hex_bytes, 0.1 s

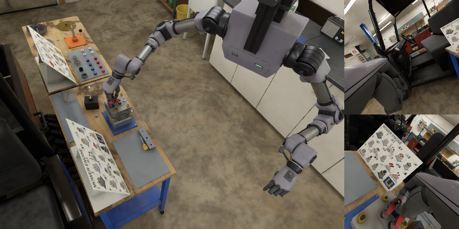R -242 1038 909, 1 100 1, -64 1 -77, 2, tips 15 34 124, 22 59 125, 5 43 69, -11 40 61, -27 38 55. L 502 977 381, -30 94 -18, 62 34 71, 0, tips 21 -44 80, 20 -47 125, 5 -44 74, -11 -40 66, -27 -37 60. Base. Camera 1256, 7 78 62, 100 -9 0

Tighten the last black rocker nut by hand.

8007F37FF80F813953FFF8008008008008008008008007F280080C7F37FF8007EB800800800800800800FFF800800800800800800800800800800800800800800800800800800
